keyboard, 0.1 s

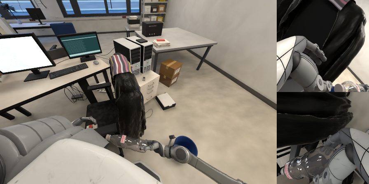R 20 653 162, -100 -3 -4, -5 86 51, 61, tips 12 13 134, 25 90 135, 7 90 135, -11 85 131. L -293 570 242, 95 26 -18, -20 5 -98, 51, tips 13 -17 134, 25 -85 135, 7 -85 135, -11 -85 131. Camera 1398, 0 72 70, 100 0 0

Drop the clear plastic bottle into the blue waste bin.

R> d22 f4 s3 q1 l2 x15 L> a9 r12 w14 i2 q2 j3 z5 thumb 0 2 0 index 0 -2 0 middle 0 -2 0 ring 0 -2 0
